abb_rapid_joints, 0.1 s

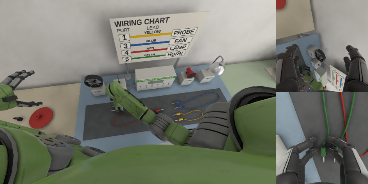R joints -42 -13 53 57 139 121 12, 381 79 15, 0 0 -100, -98 18 0, 23, tips 18 -20 146, 18 19 147, -18 19 146, -18 -19 146. L joints 63 -21 73 92 160 158 -108, 397 440 348, 70 -11 -71, 69 -15 71, 126, tips 18 74 147, 18 -74 147, -18 -74 147, -18 74 147. Torso joints 748. Base. Head -9 63. Camera 95 -7 772, 45 -7 -89, -15 -99 0
T_ROB_R: MoveAbsJ [-42.5,-12.6,53.1,56.9,138.8,120.5,11.9], vmax, fine, tool0;
T_ROB_R: g_MoveTo 23.0;
T_ROB_R: Set_thumb [18.4,-19.8,146.0];
T_ROB_R: Set_index [18.4,19.2,146.5];
T_ROB_R: Set_middle [-18.4,19.3,146.3];
T_ROB_R: Set_ring [-18.4,-19.3,146.3];
T_ROB_L: MoveAbsJ [62.6,-20.5,72.7,92.2,160.3,157.6,-108.5], vmax, fine, tool0;
T_ROB_L: g_MoveTo 126.1;
T_ROB_L: Set_thumb [18.4,74.0,146.6];
T_ROB_L: Set_index [18.4,-74.1,146.5];
T_ROB_L: Set_middle [-18.4,-74.1,146.5];
T_ROB_L: Set_ring [-18.4,74.1,146.5];
Set_torso [747.7];
Set_base [0.0,0.0,0.0];
Set_head [-8.5,62.9];

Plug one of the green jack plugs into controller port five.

T_ROB_R: MoveAbsJ [-42.5,-12.6,53.1,57.0,138.9,120.5,12.0], vmax, fine, tool0;
T_ROB_R: g_MoveTo 22.9;
T_ROB_R: Set_thumb [18.4,-20.0,145.9];
T_ROB_R: Set_index [18.4,19.9,146.8];
T_ROB_R: Set_middle [-18.4,19.9,146.8];
T_ROB_R: Set_ring [-18.4,-19.9,146.9];
Set_base [0.1,0.1,0.0];
